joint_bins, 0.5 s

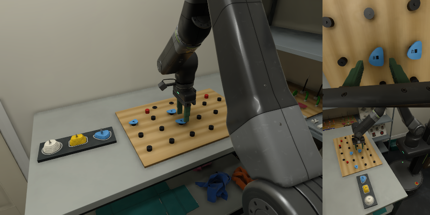R joints 2 48 82 0 50 -91, 590 -86 55, 0 0 -100, 100 -2 0, 52. Torso joints 447. Base. Camera -32 250 519, 80 -31 -52, -37 -93 -2

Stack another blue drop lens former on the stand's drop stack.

128 134 129 128 120 129 120 128 128 128 128
